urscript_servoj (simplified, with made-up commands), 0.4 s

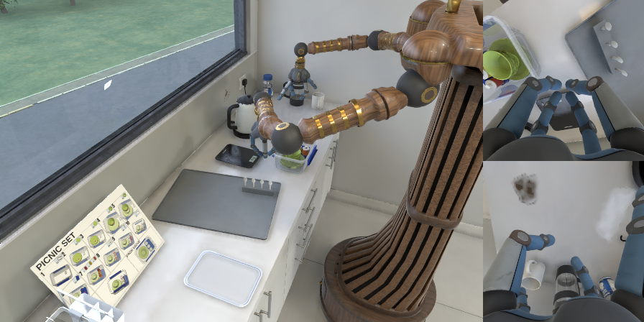R joints 66 77 -97 82 79 -81 49, 695 -539 169, -1 2 -100, 85 -53 -2, 53, tips 0 -37 179, 146 0 158, 0 36 179, -146 0 157. L joints 38 71 -98 98 74 -83 -6, 657 104 144, -5 -6 -100, -38 92 -4, 18, tips 0 19 179, 19 0 179, 0 -19 179, -19 0 178. Torso joints 503. Base. Camera 151 1445 1102, 35 -74 -57, -91 -42 -2
right: servoj([1.1602, 1.3502, -1.7003, 1.4305, 1.3864, -1.4157, 0.8579])
right: rq_move(186)
right: set_thumb([0.000, -0.037, 0.179])
right: set_index([0.146, 0.000, 0.158])
right: set_middle([0.000, 0.036, 0.179])
right: set_ring([-0.146, 0.000, 0.157])
left: servoj([0.6586, 1.2404, -1.7132, 1.7044, 1.2882, -1.4480, -0.0988])
left: rq_move(231)
left: set_thumb([0.000, 0.019, 0.179])
left: set_index([0.019, 0.000, 0.179])
left: set_middle([0.000, -0.019, 0.179])
left: set_ring([-0.019, 0.000, 0.178])
set_torso([0.503])
set_base([0.000, 0.000, 0.0000])

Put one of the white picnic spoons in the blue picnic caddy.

right: servoj([1.1602, 1.3503, -1.7003, 1.4296, 1.3867, -1.4160, 0.8570])
right: rq_move(185)
left: servoj([0.7654, 1.2671, -1.7130, 1.6046, 1.3577, -1.4253, -0.4506])
left: rq_move(232)
left: set_middle([0.000, -0.018, 0.179])
left: set_ring([-0.020, 0.000, 0.179])
